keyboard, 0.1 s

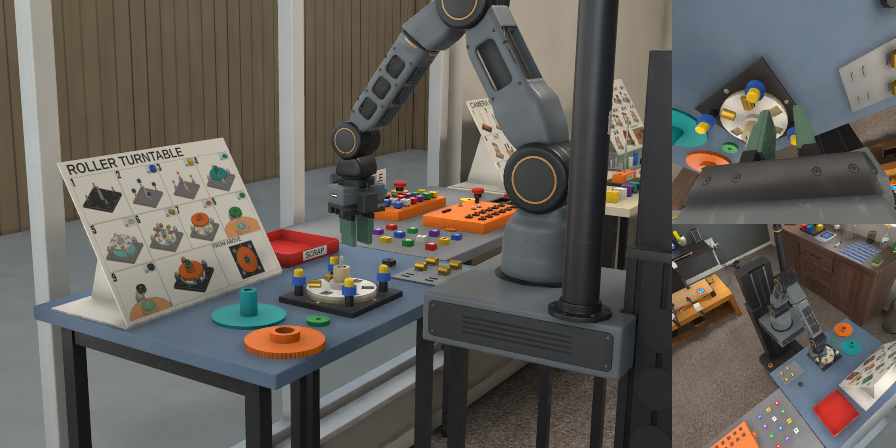R 40 399 1690, 1 100 0, 85 -1 53, 25. Base. Camera 496, 0 22 98, 100 0 0

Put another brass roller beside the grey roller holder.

> a13 f5 s11 e2
